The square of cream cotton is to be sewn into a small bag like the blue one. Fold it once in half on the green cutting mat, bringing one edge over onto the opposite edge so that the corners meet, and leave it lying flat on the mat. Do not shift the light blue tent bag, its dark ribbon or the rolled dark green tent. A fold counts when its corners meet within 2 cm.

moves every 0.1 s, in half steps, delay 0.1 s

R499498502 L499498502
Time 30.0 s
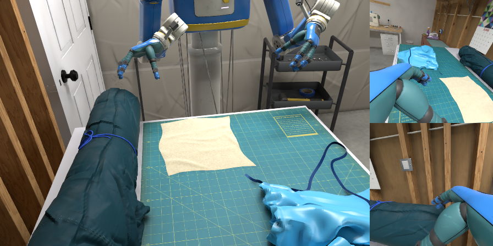C532 R456589473491567426401489502096t515488623i521606624m504606625e453602573 L575584479423564495487492599096t515512623i521394624m504394625e606600574

Lm500502500
Li498500500m500519499
Li496500500m500544485
Li495500500m501555462
Lm502540457
Li498500500m502517469
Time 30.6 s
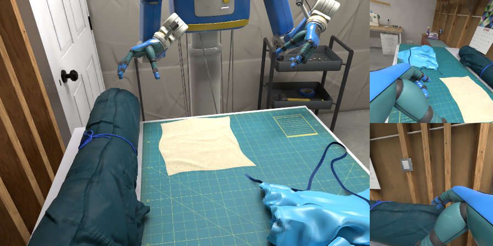C532 R456589473491567426401489502096t515488623i521606624m504606625e453602572 L576584479423564495487492599073t515512623i516395624m505452591e606600574

Lm501504487
Lm500501493
hold
Rm500498500 Lm500500497
Ri498500500m500481499
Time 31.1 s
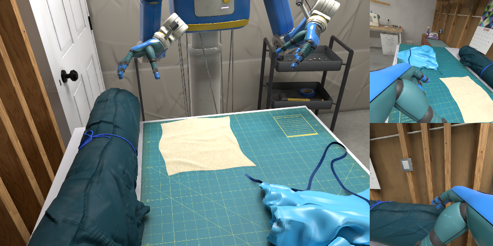C532 R456589473491567426401489502096t515488623i521606624m504606625e453602572 L576584479423564495487492599072t515512623i516395624m506457575e606600574

Ri496500500m500456485
Ri495500500m501445462
Rm502460457
Ri498500500m502483469
Rm501496487
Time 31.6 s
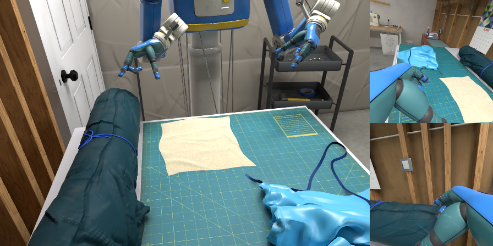C532 R456589473491567426401489502072t515488623i516604624m506544582e453602572 L576584479423564495487492599072t515512623i516395624m506456574e606600574

Rm500499493
Rt500501500i500499500 Lt500499500i500501500
R503498497500494500500t500512501i500489501m500500497 L493498502500502500500t500488501i500511501
R508498486502484501500t500514501i500488501 L486500498499504498500t500488501i500512501
R517498472502474501500t500514501i500485501 L480504496499506498500t500486501i500515501
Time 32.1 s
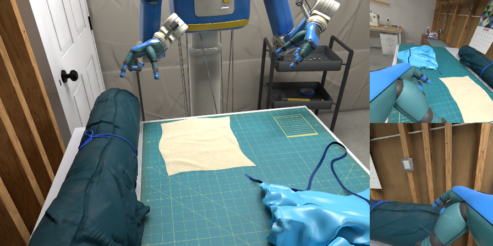C532 R457589472494567426401489498057t515498624i516595625m506544575e452602572 L575584479423564496488492599057t515503624i516404625m506456574e606600573

R521498463502468501500t500513500i500486500 L477506493499508498500t500487500i500514500
R525498457504462501500t500513500i500487500 L473508494499508498500t500487500i500513500
R526498454504460501500t500503500i500499500e456492472 L471508492497510497500t500493500i500505500
R528498454504458501500t500513499i500489499m500500498 L469508491497510497500t500488499i500511499m500500498
R528498454504458501500t500503500i500496500m500499500 L467508490497510497500t500497500i500503500m500500499
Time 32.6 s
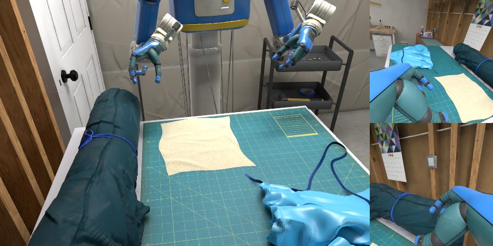C532 R464590461515569430406488468035t515512624i516581625m506544574e444601566 L569587477425566500495494600033t515487624i516421625m506456574e605600571

R528498456504458501500t500503500m500500501 L465510492497512497500t500497500m500500501
R525500457504458499500t500508499i500492499m501500500 L463512491497512495500t501490499i501511499m500500499
R525504466504458499500t500501500i500501500m500501500e448480472 L462512489497512495500t500499500i500499500m500500501
R522506473504458501500t500499500e444476479 L462512489497512495500t500502500i499497500
R517506484502460501500e441472489 L462512489497512497500m500500501
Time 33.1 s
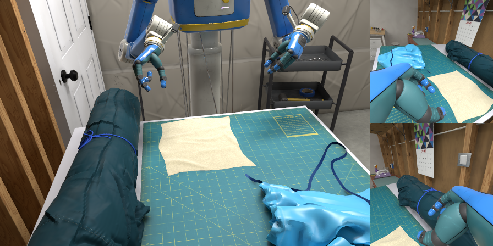C532 R472591452537572442423489437026t515519624i516576625m506544574e433597559 L560590474428569506505496600025t515481624i516425625m506456574e604600566

R511506491504458501500 L462512489497514497500
R507506498504458501500m500499500 L461512491497514495500
R504506501504458501500 L462512489497514495500
R505508504504458499500 L462512489497512495500
R505508506504458499500 L462512489499512498500
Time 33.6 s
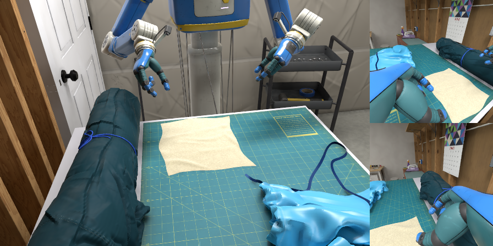C532 R475593451554574460449491414029t515517624i516577625m506543574e417588558 L551594471431571513516498599029t515484624i515423625m506456574e602600560

R504508507504458501500 L464512489497512497500
R505510510504458501500e436434485 L464512489497512497500
R507510512504458501500e437428479 L465512490497512495500
R507512512504458501500e441424474 L465510490497512495500
R504512514504460501500 L467510490497512497500
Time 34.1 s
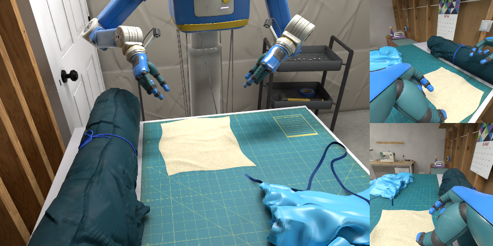C532 R476597454563576484482494402029t515517624i516577625m506543574e402572554 L542598468435574518526499597029t515484624i515423625m506456574e600599554

R504512514504458499500 L469510491497510497500
R506510514506458500500 L473510494499510498500
R506510514504458501500 L474508495499510498500
R507510512504462501500 L476506495499508498500
R507510512504464501500 L479506494499506498500e484500483
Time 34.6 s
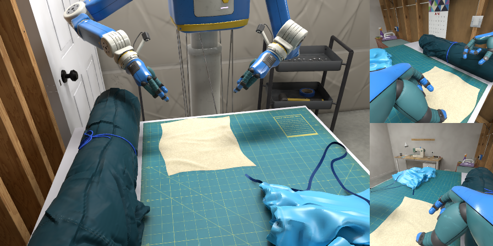C532 R477600458564577508516497401029t515517624i516577625m506543574e394556545 L535601466439576523534499594029t515484624i515423625m506456574e598599549

R507506512504466501500 L481506494499506498500
R507506512502470501500 L485504495498506499500
R505502510502480501500 L490502499498506499500
L496500501
L499498502
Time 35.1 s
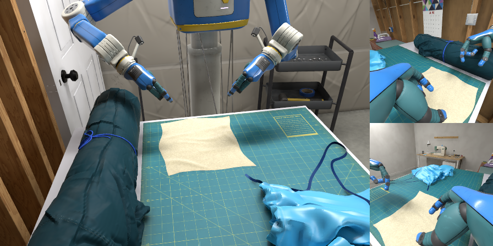C532 R478602460560577522535500406029t515517624i516577625m506543574e395556541 L531602465441577525539500592029t515484624i515423625m506456574e596599546

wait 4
L503496503
R503496503
L505496506
L503496505
R501496502
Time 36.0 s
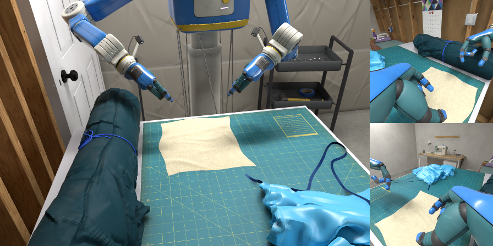C532 R478602460560577522535500406029t515517624i516577625m506543574e395556541 L531602465441577525539500592029t515484624i515423625m506456574e596599547

hold
R501498502 L501498502498500499500
R503504505494494505500 L497504503495504494500
R504512507491486510500 L494512505493508489500
R508520509487480517500 L492520506490512485500
R508524509484476518500 L491524508486514483500
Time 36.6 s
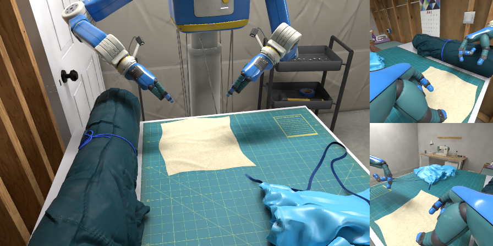C532 R478604461556580523540498409029t515517624i516577625m506543574e396557540 L530604465445580524542501591029t515484624i515423625m506456574e596598546

R509526511481474522500 L487528509485516481500
R507528512481472522500 L486530511483518478500
R509528513481472522500 L486530511484518477500
R507528511481472522500 L486528511483518478500
R509528513481474522500 L485528510483518478500
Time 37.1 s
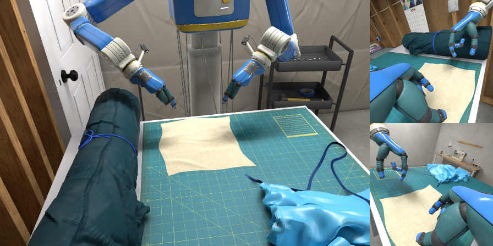C532 R479612463536591520560493420029t515517624i516577625m506543574e398558537 L528612467463591520554504584029t515484624i515423625m506456574e598597544

R509528513481474522500 L485530510483518478500
R509530513483472522500 L486532511483520478500
R507530512482472524500 L486530511483518478500
R507530512481472522500 L486528511485518479500
R509528513481474522500 L486526511485516481500
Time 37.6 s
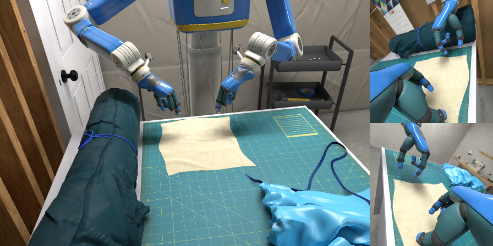C532 R479620465514598511578496437029t515517624i516577625m506543574e399560534 L524620468483598511567503574029t515484624i515423625m506456574e598596542

R507524512484476520500 L489524509487514481500
R507524511487480517500 L491522510488512484500
R506530508490486512500 L493516508491510487500
R505536506494492507500 L494514507492510491500
R503532505 L496508505493506494500
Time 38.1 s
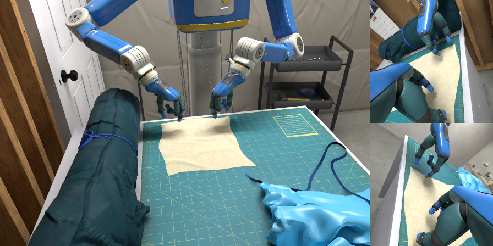C532 R480628466500600501588500452029t515517624i516577625m506543574e401562533 L522626470498600503575500566029t515484624i515423625m506456574e598596541

R501524504 L497506503495504494500
R501512504 L499500504
hold
hold
Ri499500500
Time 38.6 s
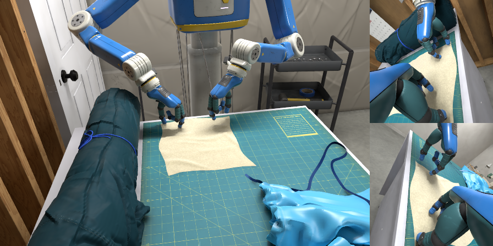C532 R480632467500600500588500452029t515517624i515577625m506543574e402564533 L522627470501600500577499564029t515484624i515423625m506456574e598596541

hold
R502500501
R502502501
R500504500
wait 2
Rt500505500i500496500
hold
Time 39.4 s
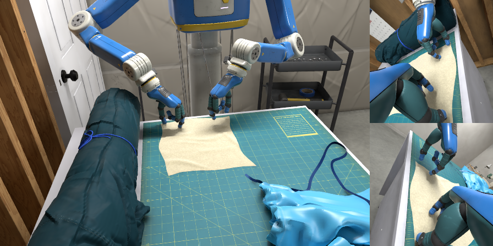C532 R480632467500600500588500452028t515516624i515576625m506543574e402564533 L522627470501600500577499564029t515484624i515423625m506456574e598596541

Ri500495500
R499504502t500504500
Rt500504500i500495500
Rt500504500
Rt500505500i500495500
Ri500495500
R499504504t500505500i500494500
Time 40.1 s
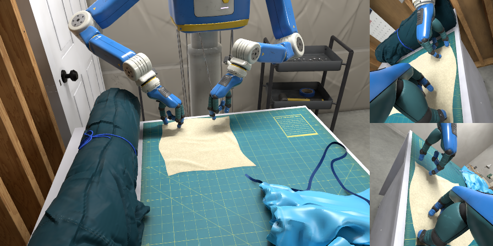C532 R480632466500600500588500452020t515523625i515573626m506543574e402564533 L522627470501600500577499564029t515484624i515423625m506456574e598596541

Rt500505500i501494500
Rt500505500i501493500
Rt500505500i501492500
Rt500505500i501491499
Rt500504500i501490499
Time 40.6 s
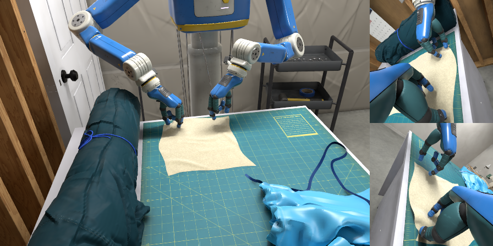C532 R480632466501600499588499452011t515530625i515569626m506543574e402564533 L522627470501600500577499564029t515484624i515423625m506456574e598596541

Rt500504500i501490499
Rt500504500
Rt500505500i501492500
Rt500505500i501492499
Rt500505500i501491499
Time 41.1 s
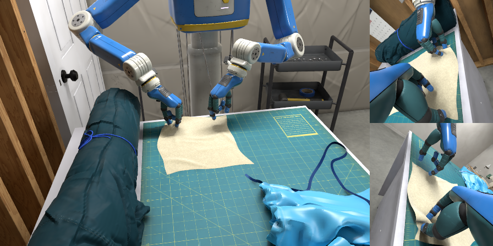C532 R481632466501600499588499452001t515536625i516561627m506543574e402564533 L522627470501600500577499564029t515484624i515423625m506456574e598596541

Rt500505500i501490499
Rt500505500i501492499
Rt499506500i501491498
Rt499506500i501492498
Rt500505498i501491497
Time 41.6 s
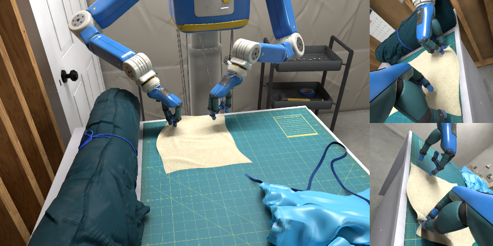C532 R480632467500600500588500452000t515542626i516556627m506543574e402564533 L522627470501600500577499564029t515484624i515423625m506456574e598596541

Rt501511495i503484495m500500498
Rt501519493i504477491m500500497
Ri504477491m500500497
Rt501520493m500500497
Rm500500497
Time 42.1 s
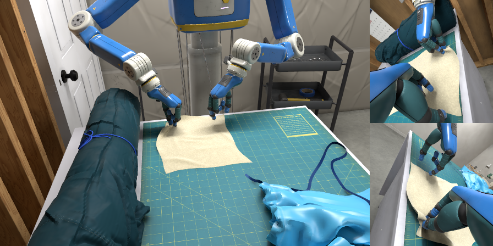C532 R480632467500600500588500452000t515542625i517555627m506543571e402564533 L522627470501600500577499564029t515484624i515423625m506456574e598596541

Rm500500497
Rm500500497
Rm500500497
Rm500500497
Rm500500497
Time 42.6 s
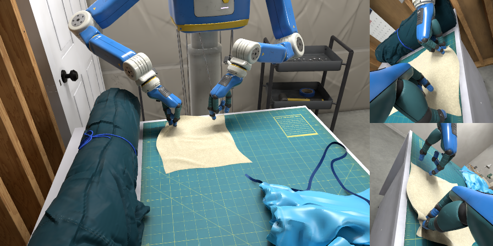C532 R480632467500600500588500452000t515542625i517555627m506543566e402564533 L522627470501600500577499564029t515484624i515423625m506456574e598596541

Rm500501498
Rm500501498
Rm500501499
Rm500501499
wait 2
R499498502 L493504508
R502492501 L485510514500498500500
R507490498 L480516517500496500500
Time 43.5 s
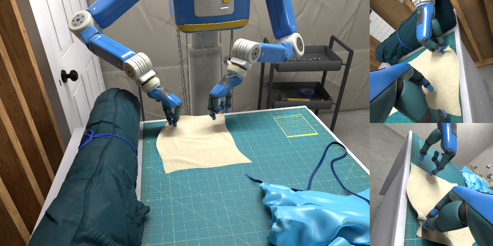C532 R480632467500600500588500452000t515542625i517555626m506545563e402564533 L521628471501600500577499564029t515484624i515423625m506456574e597596542

R512488495 L483516516
R514490496 L490518512
R513492498 L498518506
R511496499
hold
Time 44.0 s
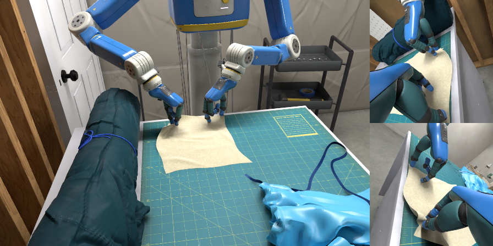C532 R482630465500600500588500452000t515542625i517555626m506545563e403565531 L518632473501600500576499565029t515484624i515423625m506456574e595598544

R502498501
hold
hold
Lt500495500i500504500
hold
Lt500495500
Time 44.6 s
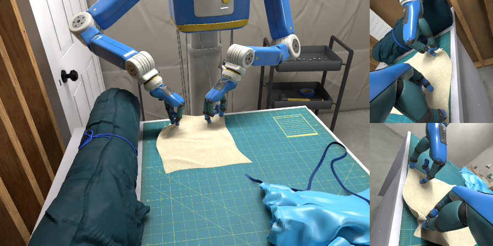C532 R482630465500600500588500452000t515542625i517555626m506545563e403565531 L518632473501600500576500565025t515480624i515424625m506456574e596598544

Lt500496500i500504500
Li500504500
L503502503t499497500i500504500
Lt499497500i500505500
Lt500497500
Lt500496500
Lt501499500i501503500
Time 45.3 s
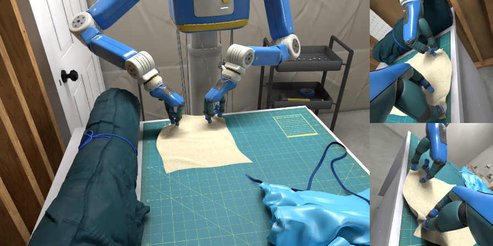C532 R482630465500600500588500452000t515542625i517555626m506545563e403565531 L518632473500600500576500565016t515473624i515427625m506457574e595598544

Lt501493498i502510498m500500498
Lt501487497i502516497m500500497
Lt501487496i502516496m500500497
Lt501490497m500500497
Lt500494499i500506499m500500497
Li500503500m500500497
